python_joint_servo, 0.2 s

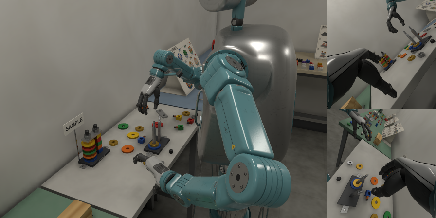R joints 38 26 -41 125 53 -87 -4, 377 -47 178, 1 0 -100, 37 93 1, 48, tips 15 15 125, 21 78 126, 4 78 125. L joints -53 60 -6 125 53 24 -22, 274 250 82, 55 -33 -77, -66 40 -64, 96, tips 15 12 123, 21 -106 124, 4 -106 125. Torso joints 352. Base. Camera -36 970 710, 30 -85 -44, -94 -33 0
right.servo_j([0.669, 0.449, -0.720, 2.176, 0.925, -1.526, -0.071])
right.gripper.move(0.048)
right.move_thumb(0.015, 0.015, 0.125)
right.move_index(0.021, 0.078, 0.126)
right.move_middle(0.004, 0.078, 0.125)
left.servo_j([-0.918, 1.049, -0.108, 2.185, 0.920, 0.420, -0.376])
left.gripper.move(0.096)
left.move_thumb(0.015, 0.012, 0.123)
left.move_index(0.021, -0.106, 0.124)
left.move_middle(0.004, -0.106, 0.125)
torso.move(0.352)
base.move(0.000, 0.000, 0.000)

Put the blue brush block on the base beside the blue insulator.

right.servo_j([0.718, 0.456, -0.720, 2.082, 1.073, -1.513, -0.259])
right.gripper.move(0.047)
right.move_middle(0.004, 0.077, 0.125)
